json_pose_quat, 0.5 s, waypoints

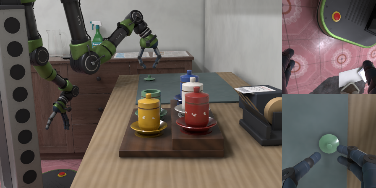R 493 -235 865, -1 0 -100, -77 64 0, 30, tips 0 -24 146, 12 23 146, -12 23 146. L 218 279 484, -28 -11 -95, -93 -23 30, 126, tips 0 75 145, 12 -74 147, -12 -74 147. Base. Camera -596 -1468 1114, 62 75 -23, 76 -65 -3
{"right": {"position": [0.493, -0.235, 0.865], "rotation": [0.003, 0.422, -0.907, -0.001], "gripper": 0.030, "thumb": [0.000, -0.024, 0.146], "index": [0.012, 0.023, 0.146], "middle": [-0.012, 0.023, 0.146]}, "left": {"position": [0.218, 0.279, 0.484], "rotation": [0.130, 0.781, -0.605, -0.080], "gripper": 0.126, "thumb": [0.000, 0.075, 0.145], "index": [0.012, -0.074, 0.147], "middle": [-0.012, -0.074, 0.147]}, "base": [0.000, 0.000, 0.000]}

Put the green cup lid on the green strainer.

{"right": {"position": [0.495, -0.237, 0.820], "rotation": [0.001, 0.422, -0.907, -0.001]}}
